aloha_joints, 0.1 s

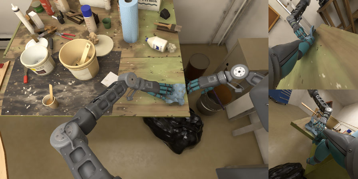R joints 44 54 -62 97 111 -52 -67, 490 -151 788, 3 26 -96, 8 96 26, 65, tips 15 7 124, 21 86 125, 4 87 125, -13 88 122. L joints 60 42 -80 87 113 -50 -76, 515 81 770, 8 -20 -98, 15 97 -19, 28, tips 56 -104 74, 26 -142 98, 4 -153 102, -18 -147 96. Torso joints 358. Base. Camera 145 215 1587, 46 -3 -89, -13 -99 -4
[1.046, 0.738, -1.404, 1.523, 1.972, -0.878, -1.323, 0.30, 0.056, -0.104, 0.074, 0.026, -0.142, 0.098, 0.004, -0.153, 0.102, -0.018, -0.147, 0.096, 0.770, 0.937, -1.081, 1.685, 1.930, -0.904, -1.168, 0.67, 0.015, 0.007, 0.124, 0.021, 0.086, 0.125, 0.004, 0.087, 0.125, -0.013, 0.088, 0.122, 0.358, 0.000, 0.000, 0.000]

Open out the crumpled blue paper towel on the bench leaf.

[1.077, 0.742, -1.443, 1.535, 1.905, -0.891, -1.257, 0.12, 0.056, -0.104, 0.074, 0.026, -0.134, 0.105, 0.007, -0.127, 0.122, -0.018, -0.147, 0.096, 0.770, 0.938, -1.081, 1.689, 1.929, -0.902, -1.165, 0.67, 0.015, 0.007, 0.124, 0.021, 0.086, 0.125, 0.004, 0.088, 0.125, -0.012, 0.088, 0.122, 0.357, 0.000, 0.000, 0.000]
